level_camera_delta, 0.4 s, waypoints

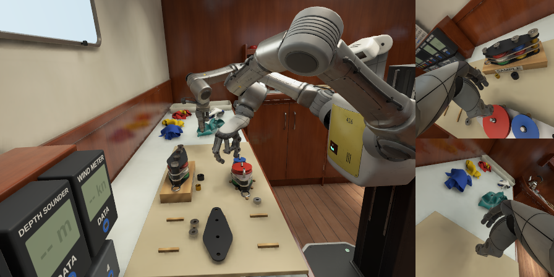R -52 334 1173, 0 100 0, 0 0 100, 52, tips 13 17 134, 26 85 136, 7 85 135, -11 43 71. L 51 327 766, 1 100 0, 83 0 56, 47, tips 13 -19 134, 26 -82 136, 7 -82 135, -11 -44 71. Base. Camera 1269, -2 32 95, 100 6 0

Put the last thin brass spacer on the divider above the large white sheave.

R500500500500500500501t500500500m500500500r500500500 L471511494500466500488t501494500i500507500m500507500r500500499 B500500500
